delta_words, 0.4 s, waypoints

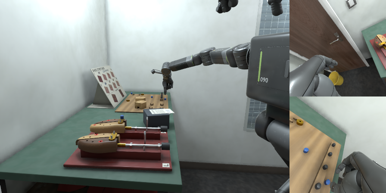R 164 294 1459, 0 100 0, 22 0 97, 12, tips 15 28 124, 15 66 126, 6 43 74, -10 40 66, -21 39 59. L 193 -83 371, 0 100 0, 97 0 25, 96, tips 15 12 123, 21 -106 124, 4 -106 125, -13 -107 122, -28 -104 102. Base. Camera 361, 0 22 98, 100 0 0

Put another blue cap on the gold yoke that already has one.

R down 42 near 4 tipaway 0t500500500i500500500m500500500r500500499l500500499 L right 0
